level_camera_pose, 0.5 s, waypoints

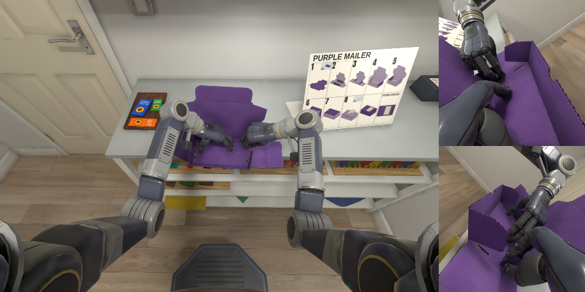R 113 590 415, -23 94 24, -97 -24 4, 0, tips 15 40 124, 23 52 126, 6 53 125, -10 43 56, -22 42 51. L -16 600 403, 2 100 2, -99 3 -12, 96, tips 15 9 123, 24 -106 124, 6 -105 126, -10 -41 66, -22 -39 59. Base. Head 0 55. Camera 1416, 0 82 57, 100 0 0
R528648354477594524403476504000t500500500i500500500m500500500r500500500l500500500 L496650351502600502401503488096t500500500i500500500m500500500r500500500l500500500 B500500500 E500500

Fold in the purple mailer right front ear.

R528648354477595522403475504000t508520492i497483492m500493497l501499501 L496654350500600500401500487096t502499500i500500501m497498501r500500499
